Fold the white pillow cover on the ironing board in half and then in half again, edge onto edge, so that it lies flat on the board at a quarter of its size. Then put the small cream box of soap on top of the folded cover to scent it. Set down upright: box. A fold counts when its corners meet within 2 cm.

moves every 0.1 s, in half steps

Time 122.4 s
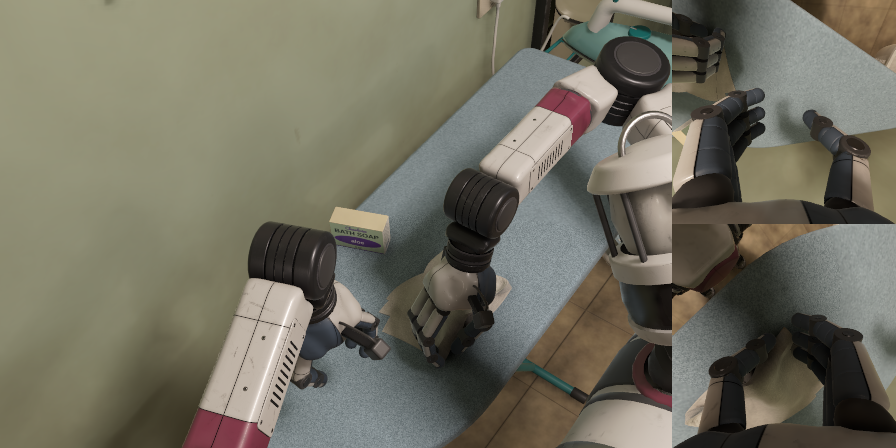C550 R514723378479593469406472481018t500481645i523518647m500517647r477518647e585672451 L477699362507599508435511425044t500532645i523470647m500470647r477470647e454661283

R500472500t500496500i500504500m500504500r500504500
R502464501502498500500t500489500i500510500m500510500r500510500e499488496
R503462503503492497500t500496500i500503500m500503500r500503500
R503468503505482497500t500490500i500509500m500510500r500509500
R503476503509474494500t500496500i500504500m500504500r500503500
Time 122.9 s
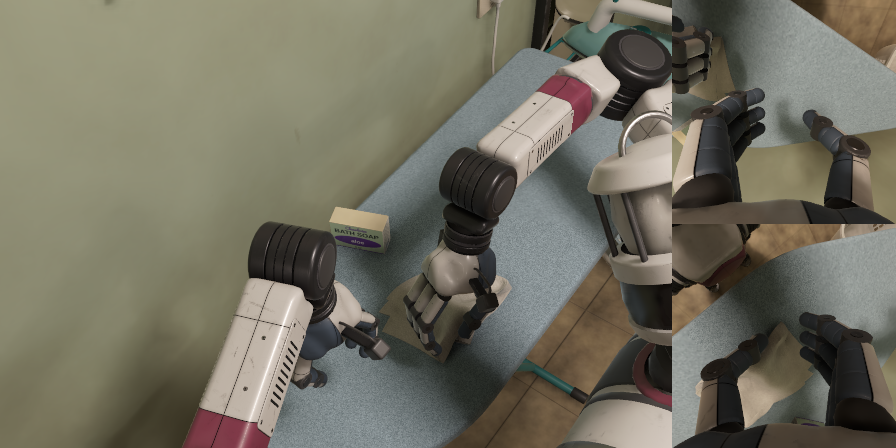C550 R515715379483594470408474472039t500471645i523528647m500528647r477528647e584669450 L477699362507599508435511425044t500532645i523470647m500470647r477470647e454661283

R503478503511470493500t500491500i500509500m500509500r500509500
R503480503511468493500t500497500i500503500m500503500r500503500
R503480505511468493500t500491500i500509500m500508500r500509500e476492487
R505480505511468493500t500496500i500503500m500503500r500503500
R505480505510468491500t500491500i500509500m500509500r500509500
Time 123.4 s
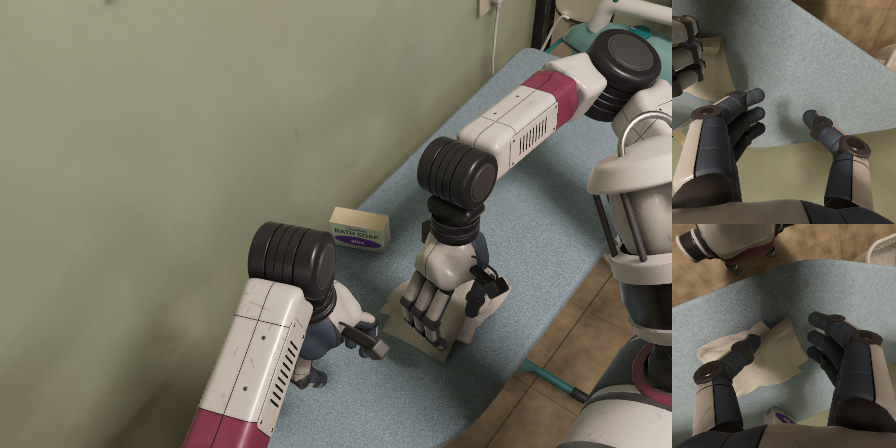C550 R516710380496597476417483446054t500463645i523536647m500535647r477536647e578665446 L477699362507599508435511425044t500532645i523470647m500470647r477470647e454661283

R505480503510468491500t500496500i500503500m500503500r500503500
R503484503509472494500t500492500i500508500m500508500r500508500
R503486503507478496500t500496500i500503500m500503500r500503500
R503488503505482497500t500494500i500505500m500505500r500505500
R502492501505488497500
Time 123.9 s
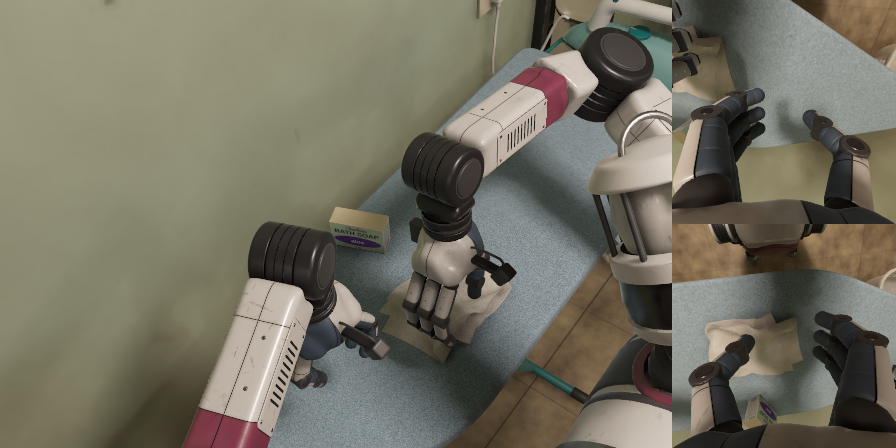C550 R517705381506598483432491427069t500456645i523543647m500543647r477543647e574661442 L477699362507599508435511425044t500532645i523470647m500470647r477470647e454661283

Rr500503500
R500500500500498500500
hold
Ri500501500
Rt500504500i500496500m500496500r500496500 L500500500500502500500t500496500i500504500m500505500r500505500
